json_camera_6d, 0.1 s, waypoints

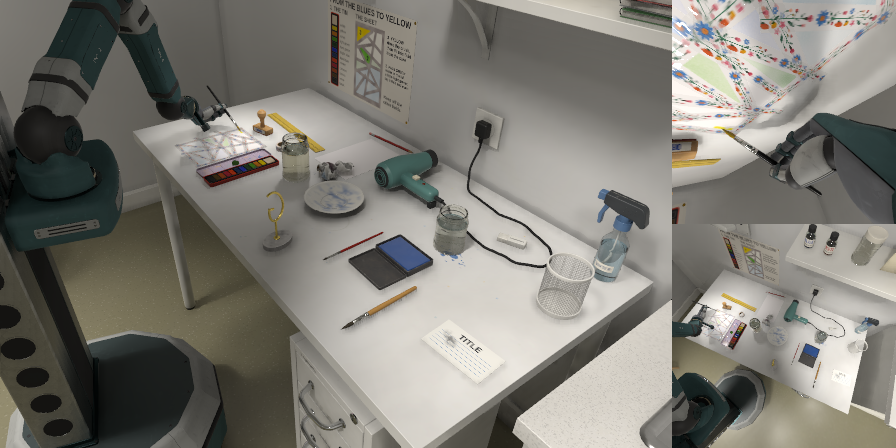R -354 -357 1629, 68 -42 61, -54 28 79, 3, tips 15 37 124, 24 54 126, 7 55 125. Base. Camera 717, 1 -81 -58
{"arm": {"position": [-0.354, -0.357, 1.629], "rotation": [0.499, 0.866, 0.036, -0.540, 0.278, 0.795], "gripper": 0.003, "thumb": [0.015, 0.037, 0.124], "index": [0.024, 0.054, 0.126], "middle": [0.007, 0.055, 0.125]}, "base": [0.000, 0.000, 0.000]}

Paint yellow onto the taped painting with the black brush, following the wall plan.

{"arm": {"position": [-0.370, -0.360, 1.634], "rotation": [0.511, 0.858, 0.046, -0.552, 0.286, 0.783], "gripper": 0.000, "thumb": [0.018, 0.052, 0.119], "index": [0.022, 0.047, 0.122], "middle": [0.006, 0.048, 0.122]}, "base": [0.000, 0.000, 0.000]}
